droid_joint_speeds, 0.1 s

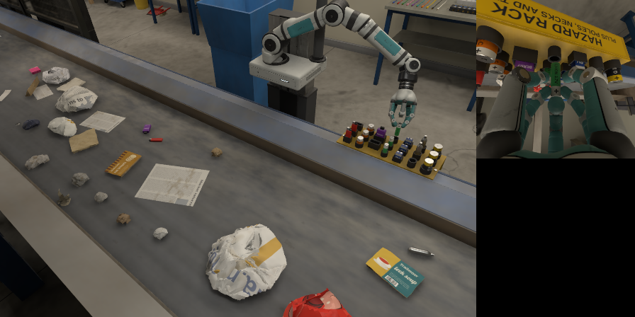R joints -98 53 71 -51 58 71, 123 722 233, 63 24 -74, 35 76 55, 28, tips 0 -30 147, 30 -10 146, 10 11 148, 13 -17 93, -13 -7 148. Torso joints 796. Base. Camera 1474 1055 1189, -53 -53 -66, -65 75 -8

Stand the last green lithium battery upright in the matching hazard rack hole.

[0.00, 0.00, 0.00, 0.00, 0.00, 0.00, 0.92, 0.000, 0.000, 0.000, 0.000, 0.000, 0.000, 0.000, 0.000, 0.000, 0.000, 0.000, 0.000, 0.000, 0.000, 0.000, 0.000, 0.000, 0.000, 0.00]
